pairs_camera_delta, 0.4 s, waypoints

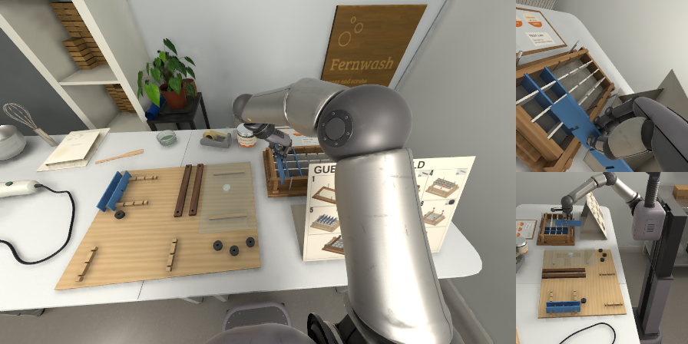R 69 -55 573, 1 66 75, 100 -5 4, 0, tips 13 34 104, 20 45 105, 5 46 105, -8 36 47. Base. Head -6 49. Camera 563, 0 -66 -75

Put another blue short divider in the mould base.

position x=-2 y=+0 z=+0 rotation rx=+0.0 ry=+0.1 rz=-0.1 thumb thumb_x=+2 thumb_y=+13 thumb_z=-5 index index_x=-2 index_y=-7 index_z=-3 middle middle_x=-1 middle_y=-7 middle_z=-4 ring ring_x=+0 ring_y=+0 ring_z=+0 | base forward=+0 left=-28 turn_left=+0.0
